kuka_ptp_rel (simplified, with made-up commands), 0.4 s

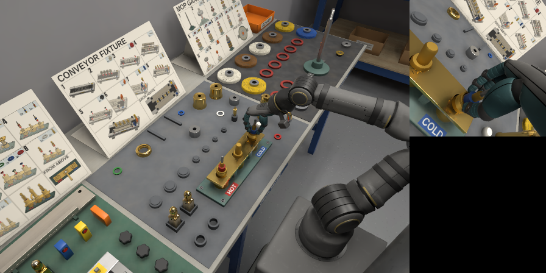R joints -46 -51 -51 128 -39 51 4, 368 -107 93, 3 2 -100, 100 9 3, 15, tips 13 25 105, 20 52 105, 5 53 105. Torso joints 352. Base. Camera 85 541 779, 41 -56 -72, -81 -59 -1

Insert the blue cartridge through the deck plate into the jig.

GRIP(27.6)
SET_thumb({thumb_x -0.1, thumb_y -5.4, thumb_z 0.1})
SET_index({index_x 0.2, index_y 7.7, index_z 0.1})
SET_middle({middle_x 0.0, middle_y 7.0, middle_z 0.1})
